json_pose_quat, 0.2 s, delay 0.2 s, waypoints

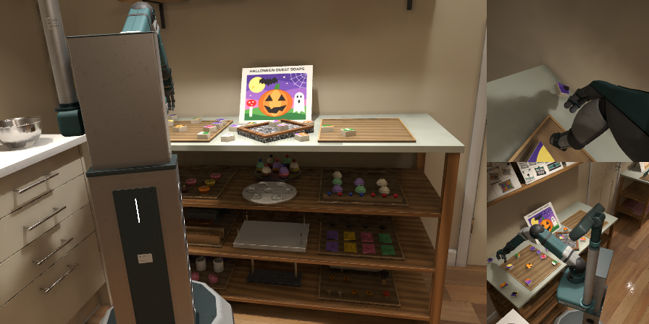R 734 -56 81, 5 7 -100, 98 -20 4, 54, tips 15 13 125, 21 82 125, 4 83 125. Base. Camera -1274 -235 402, 95 -9 -31, -12 -99 -6
{"arm": {"position": [0.734, -0.056, 0.081], "rotation": [0.009, -0.775, -0.631, -0.041], "gripper": 0.054, "thumb": [0.015, 0.013, 0.125], "index": [0.021, 0.082, 0.125], "middle": [0.004, 0.083, 0.125]}, "base": [0.000, 0.000, 0.000]}

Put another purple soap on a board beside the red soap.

{"arm": {"position": [0.844, -0.059, 0.082], "rotation": [-0.165, -0.602, -0.780, 0.049], "gripper": 0.056, "thumb": [0.015, 0.011, 0.125], "middle": [0.004, 0.082, 0.125]}, "base": [0.000, 0.000, 0.001]}
